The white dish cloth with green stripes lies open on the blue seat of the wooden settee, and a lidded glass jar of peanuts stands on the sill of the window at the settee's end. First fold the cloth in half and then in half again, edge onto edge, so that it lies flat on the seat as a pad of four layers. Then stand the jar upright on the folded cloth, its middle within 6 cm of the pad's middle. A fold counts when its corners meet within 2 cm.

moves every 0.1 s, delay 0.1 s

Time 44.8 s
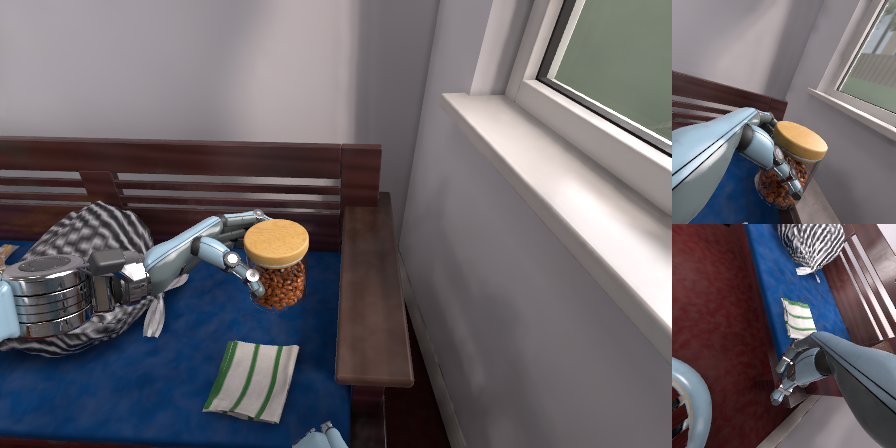C540 R494644276535590474450542576038t516562627i525616628m506616627r489617622l472619606e568612251 L469592334585550482479500402088t516462627i524356627m506358627r488364623l472360606e378546250 E494540

L470540491
L476544493t501484502i500521502
L482548495e506537490
L490550497e510540494
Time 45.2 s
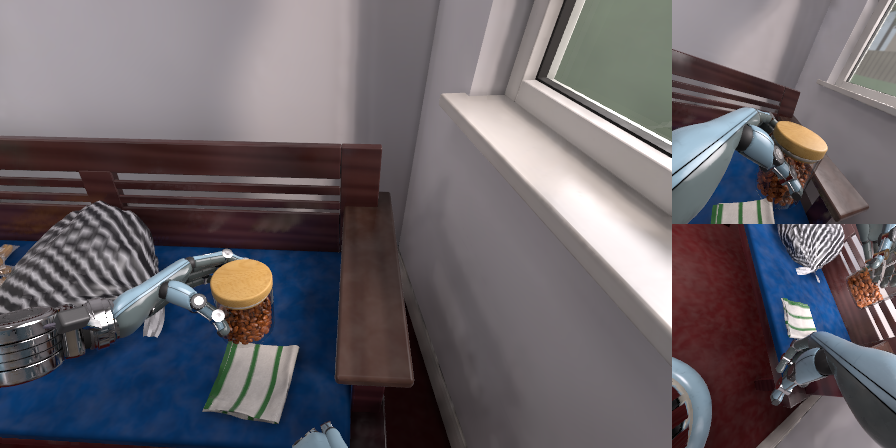C540 R494644276535590474450542576038t516562627i525616628m506616627r489617622l472619606e568612251 L456611331585550482479500402087t516461628i525357627m506359627r488364623l472360606e378560243 E494540

L496550498e513538499
L499548499e515535502
L500546499e517532503
L501538499e515526503
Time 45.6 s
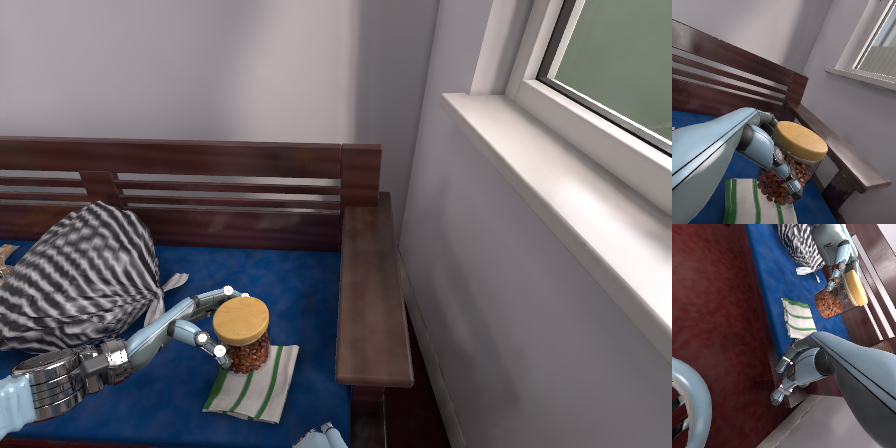C540 R494644276535590474450542576038t516562627i525616628m506616627r489617622l472619606e568612251 L454634330585550482479500402087t516461628i525357627m506359627r488364623l472360606e385576244 E494540

L501530500
L500526501
L500523500
L500513499
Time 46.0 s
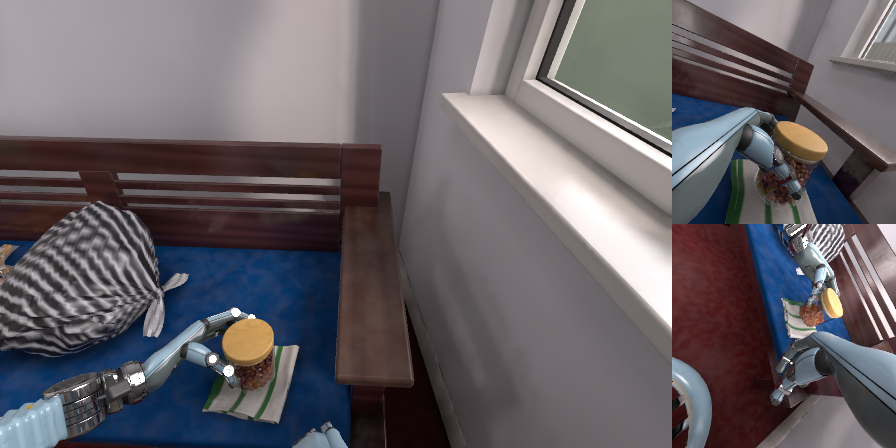C540 R494644276535590474450542576038t516562627i525616628m506616627r489617622l472619606e568612251 L455648330585550482479500402087t516461628i525357627m506359627r488364623l472360606e391584245 E494540

hold
L499498500
hold
L500499500
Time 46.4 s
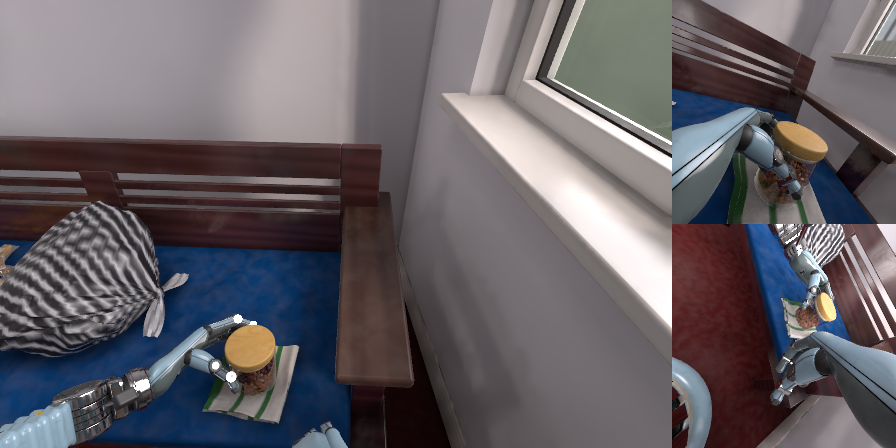C540 R494644276535590474450542576038t516562627i525616628m506616627r489617622l472619606e568612251 L455650330585550482479500402087t516461628i525357627m506359627r488364623l472360606e391585245 E494540

L500500500
L500502500
L500503500
L500503500
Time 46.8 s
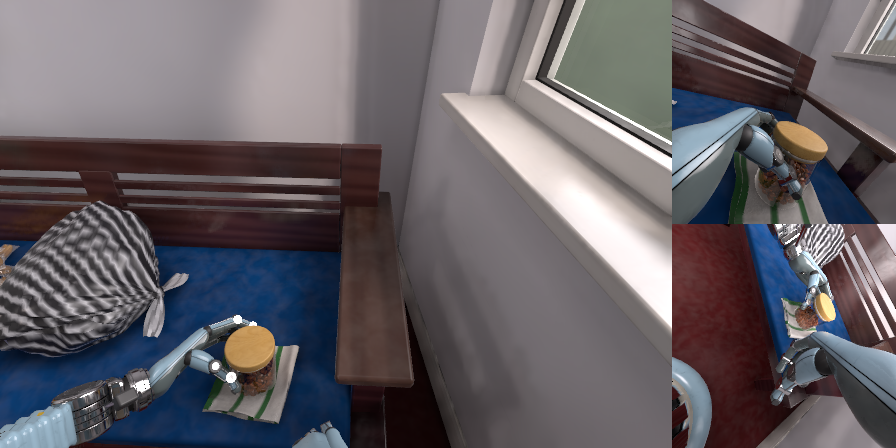C540 R494644276535590474450542576038t516562627i525616628m506616627r489617622l472619606e568612251 L455651330585550482479500402087t516461628i525357627m507359627r488364623l472360606e392586245 E494540

L500505500
L500499500500500500500
hold
hold
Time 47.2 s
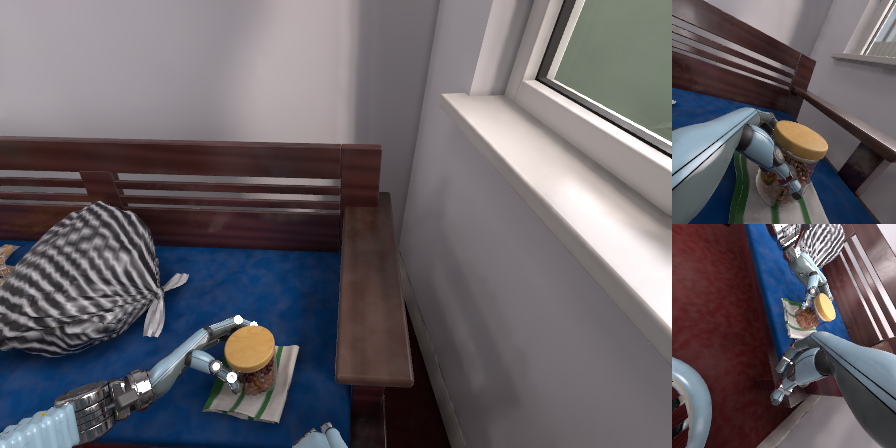C540 R494644276535590474450542576038t516562627i525616628m506616627r489617622l472619606e568612251 L454651330585550482479500402087t516461628i526357627m507359627r488364623l472360606e392586245 E494540

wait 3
Lt501488502i498517502m500507500r500500501
L500500499t500496502i499506501m500503500r500500501
Lt500501501i500499500m500499500r500499500l500499500
Lt500502500i500497500m500497500r500497499l500497500
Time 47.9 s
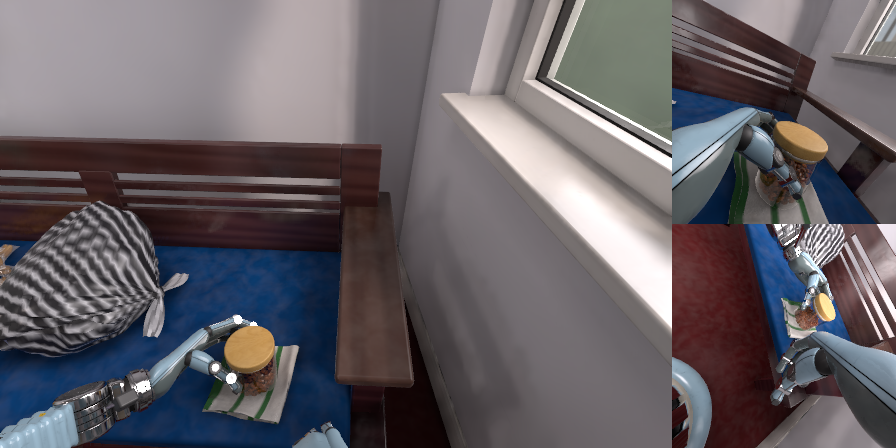C540 R494644276535590474450542576038t516562627i525616628m506616627r489617622l472619606e568612251 L455651330585550482479500402087t515461629i525356627m507358627r488364623l472360606e392586245 E494540

Lt501506498i500494500m500494500r500495499l500495500
Lt501515497i500489500m500487500r500485500l499483494
Lt501517496l500487497
Lt500512498r500490500l499491496
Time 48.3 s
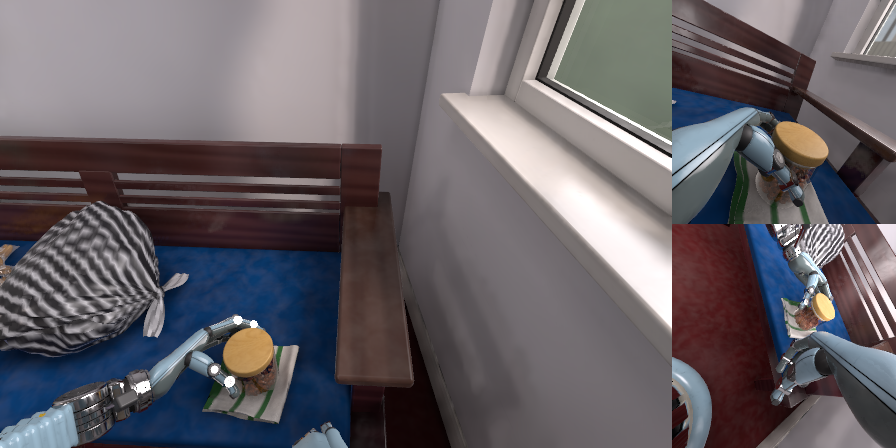C540 R494644276535590474450542576038t516562627i525616628m506616627r489617622l472619606e568612251 L455651330585550482479500402108t516475626i525345627m507346627r488350623l471343601e392586245 E494540

Lt500504500r500494499l501501501
Ll501502502
Lt500499500
Lt500499500l500501501
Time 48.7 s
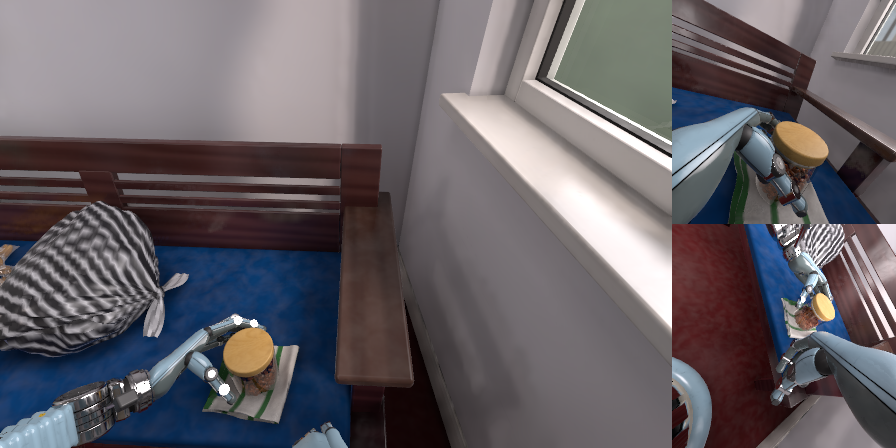C540 R494644276535590474450542576038t516562627i525616628m506616627r489617622l472619606e568612251 L455651330585550482479500402108t516478627i525344627m507344627r488344622l472344603e392586245 E494540

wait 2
L499499501
L488493503
L475487505
L468483506
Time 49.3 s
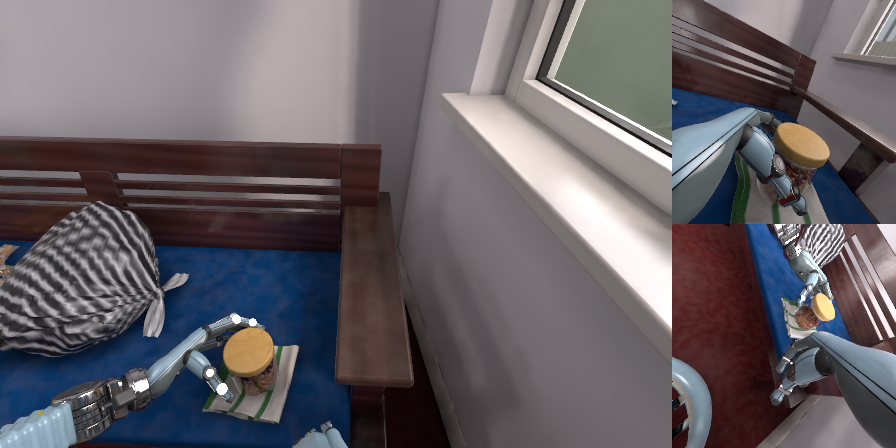C540 R494644276535590474450542576038t516562627i525616628m506616627r489617622l472619606e568612251 L451649331585550482479500402108t516477626i525344627m507344627r488344622l472344603e390583246 E494540

L469481506
L472474506
L477466505
L482459503
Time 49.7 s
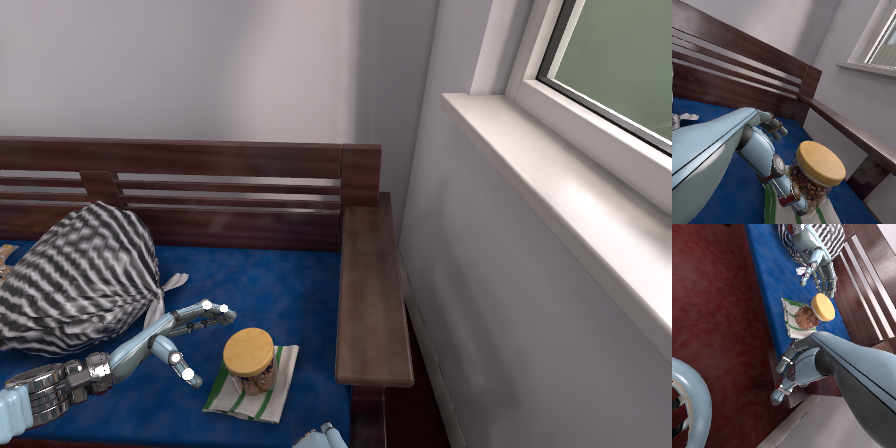C540 R494644276535590474450542576038t516562627i525616628m506616627r489617622l472619606e568612251 L438639334585550482479500402108t516477626i525344627m507344627r488344622l472344603e385574246 E494540

L487454502
L490450502
L492452502
L495469501
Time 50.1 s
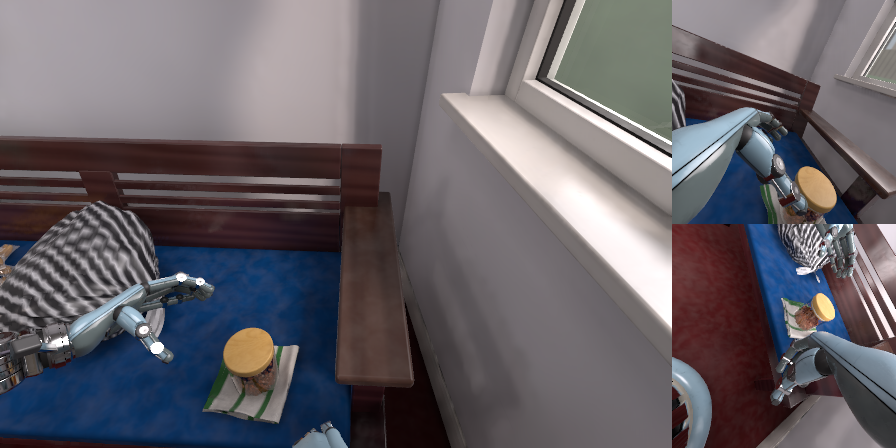C540 R494644276535590474450542576038t516562627i525616628m506616627r489617622l472619606e568612251 L432619335585550482480500402108t516477626i525344627m507344627r488344622l472344603e378558243 E494540

hold
L501499500
hold
hold
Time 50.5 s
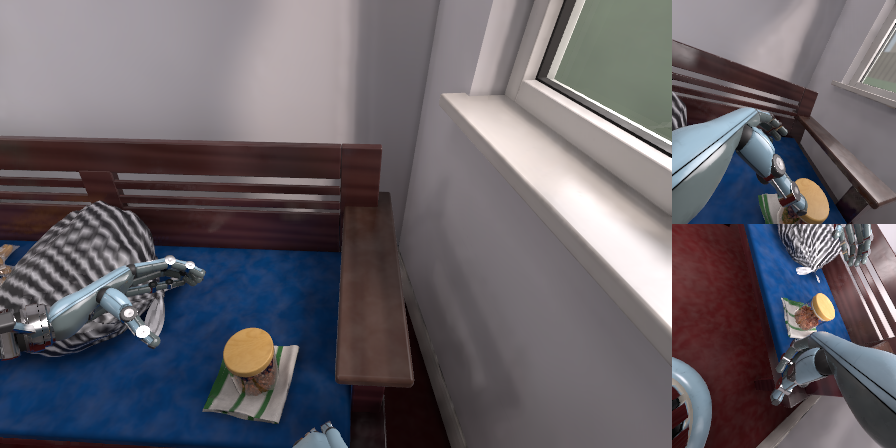C540 R494644276535590474450542576038t516562627i525616628m506616627r489617622l472619606e568612251 L431614335585550482479500402108t516477626i525344627m507344627r488344622l472344603e377556243 E494540

hold
hold
L500501500
hold
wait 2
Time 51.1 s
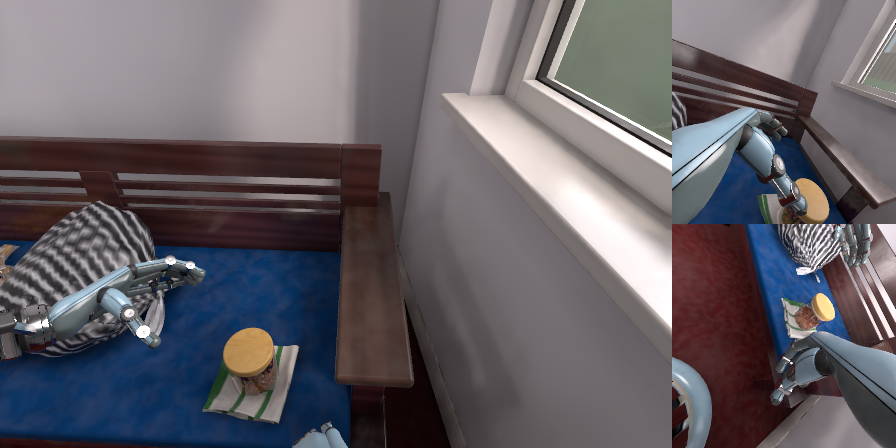C540 R494644276535590474450542576038t516562627i525616628m506616627r489617622l472619606e568612251 L431614335585550482479500402108t516477626i525344627m507344627r488344622l472344603e377557243 E494540

hold
hold
hold
hold
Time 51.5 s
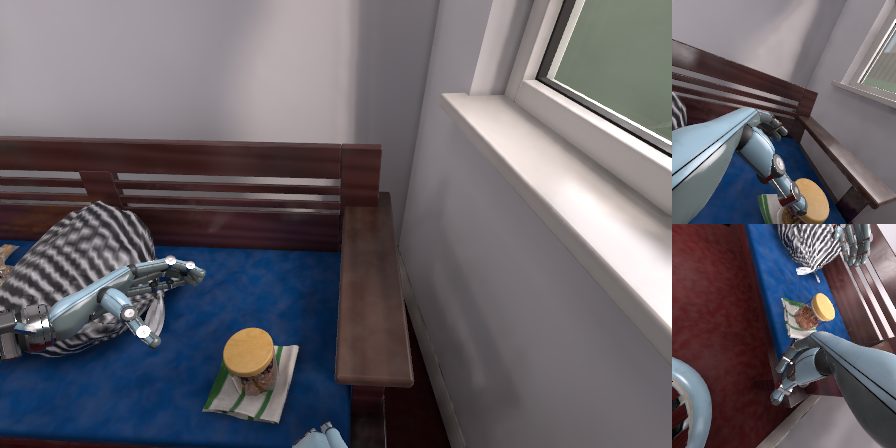C540 R494644276535590474450542576038t516562627i525616628m506616627r489617622l472619606e568612251 L431614335585550482479500402108t516477626i525344627m507344627r488344622l472344603e377557243 E494540

hold
hold
hold
hold
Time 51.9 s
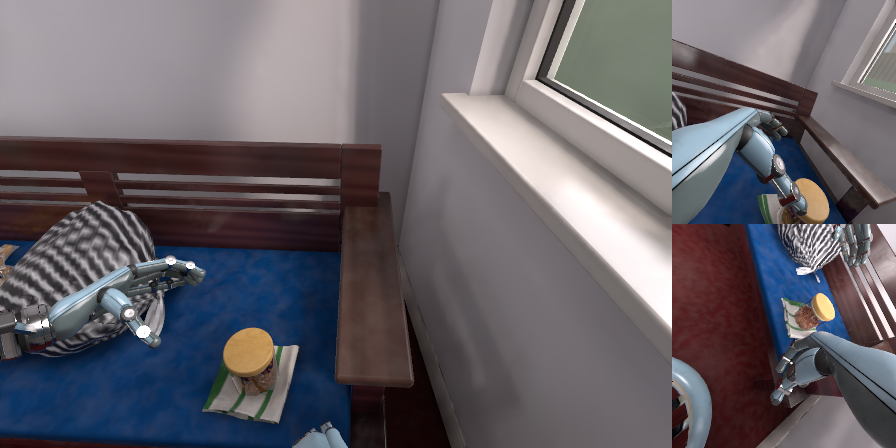C540 R494644276535590474450542576038t516562627i525616628m506616627r489617622l472619606e568612251 L431614335585550482479500402108t516477626i525344627m507344627r488344622l472344603e377557243 E494540

done
